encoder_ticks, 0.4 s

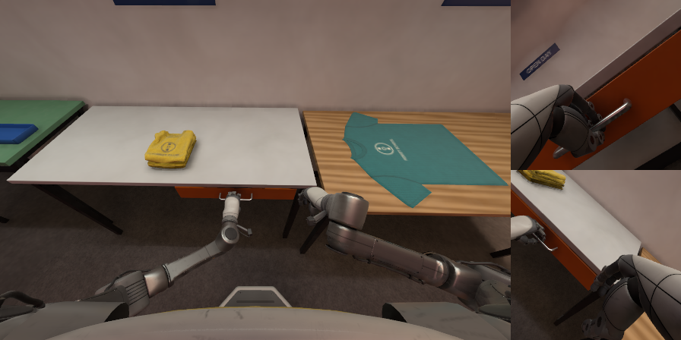R joints 12 51 -53 141 6 -81 61, 435 -192 902, 0 0 -100, 98 21 0, 48, tips 13 19 134, 25 83 136, 7 83 135, -12 83 132. L joints 11 20 -58 72 -77 -50 117, 578 92 730, 67 0 -75, -75 0 -67, 0, tips 18 -46 132, 26 -58 134, 5 -54 132, -11 -59 130. Torso joints 807. Base. Head 0 50. Camera 131 -1 1501, 64 0 -77, 0 -100 0
2184,2627,1440,3647,2120,1132,2739,48,13,19,134,25,83,136,7,83,135,-12,83,132,2170,2279,1390,2868,1171,1479,3382,0,18,-46,132,26,-58,134,5,-54,132,-11,-59,130,807,0,0,2048,2049,2618

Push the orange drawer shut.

2184,2627,1440,3648,2120,1132,2739,49,14,19,134,25,83,136,7,83,135,-12,83,132,2169,2279,1390,2870,1172,1479,3380,13,16,-35,133,25,-65,135,6,-64,134,-11,-65,131,807,0,0,2048,2049,2617
